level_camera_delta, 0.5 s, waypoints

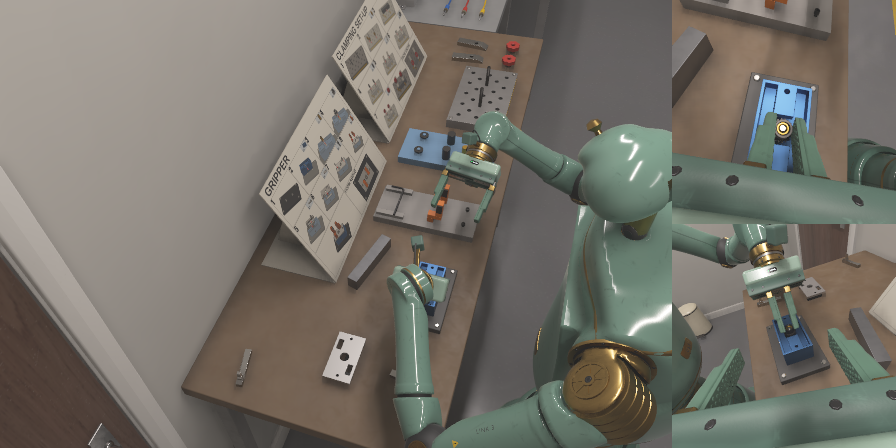R 189 1054 926, -46 38 -80, -87 -1 50, 90. L 118 1147 806, 24 75 61, 93 0 -37, 18. Base. Camera 1219, -5 76 65, 100 7 0

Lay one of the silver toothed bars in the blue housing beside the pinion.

R500500501 L500502500499500501513 B500500500
